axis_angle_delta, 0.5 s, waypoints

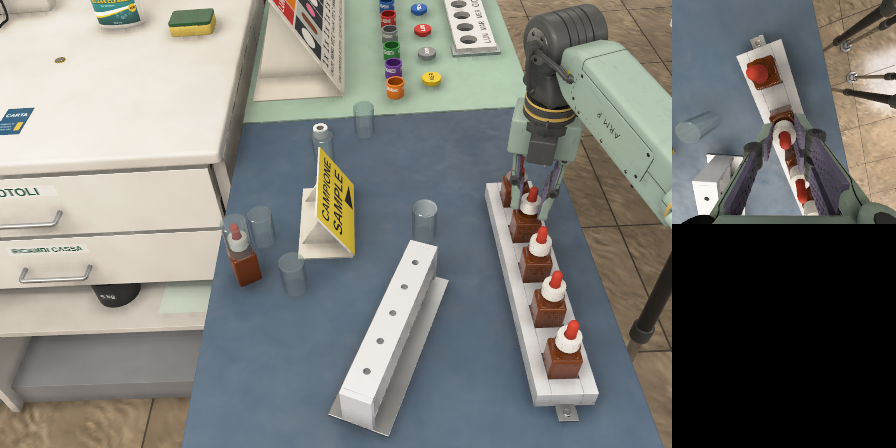R 465 4 98, 1 0 -100, -94 34 -1, 25. Base. Camera 697 639 715, 5 -70 -71, -100 1 -8

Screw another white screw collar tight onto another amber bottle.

position: -0.2 0.1 0.0; rotation: 0.00 0.01 -1.00 22.7; gripper: 2.3
